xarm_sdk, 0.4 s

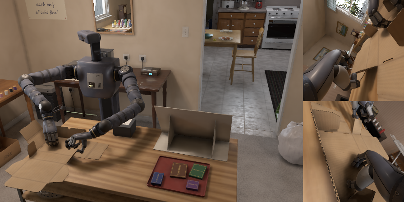R 601 -80 16, 0 -1 -100, 80 60 0, 46, tips 11 11 123, 21 71 124, 4 74 124, -12 78 122, -28 80 109. L 746 116 65, 54 -30 -78, -24 84 -49, 19, tips 16 -24 103, 17 -73 108, 6 -43 74, -10 -40 66, -22 -39 59. Base. Camera 1845 807 945, -88 -20 -43, -21 98 -3
right.set_servo_cartesian([601.0, -80.1, 16.3, 180.0, 0.4, 126.8])
right.set_gripper_position(407)
right.move_thumb(11.5, 11.2, 123.5)
right.move_index(20.6, 70.5, 124.0)
right.move_middle(4.1, 74.0, 124.3)
right.move_ring(-12.3, 78.1, 121.7)
right.move_little(-27.8, 79.5, 109.2)
left.set_servo_cartesian([746.2, 115.9, 64.7, -148.2, 22.5, -150.6])
left.set_gripper_position(165)
left.move_thumb(16.4, -24.4, 103.4)
left.move_index(16.7, -72.5, 107.8)
left.move_middle(6.5, -43.4, 73.9)
left.move_ring(-10.0, -40.2, 66.1)
left.move_little(-21.7, -38.8, 59.5)
base.move(0.0, 0.0, 0.0)

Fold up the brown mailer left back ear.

right.set_servo_cartesian([602.5, -82.7, -9.8, 179.9, -0.1, 126.9])
right.set_gripper_position(274)
right.move_thumb(15.6, 19.1, 123.8)
right.move_index(20.5, 75.3, 125.1)
right.move_middle(4.0, 76.4, 124.9)
right.move_ring(-12.3, 78.3, 121.7)
right.move_little(-27.7, 80.0, 109.4)
left.set_servo_cartesian([750.2, 50.4, 58.8, -157.9, 22.0, -151.2])
left.set_gripper_position(174)
left.move_thumb(21.4, -22.7, 106.0)
left.move_index(17.1, -73.4, 107.9)
left.move_middle(6.5, -43.4, 74.1)
left.move_ring(-10.0, -40.3, 66.1)
left.move_little(-21.2, -39.5, 58.7)
base.move(-0.1, 0.0, -0.1)
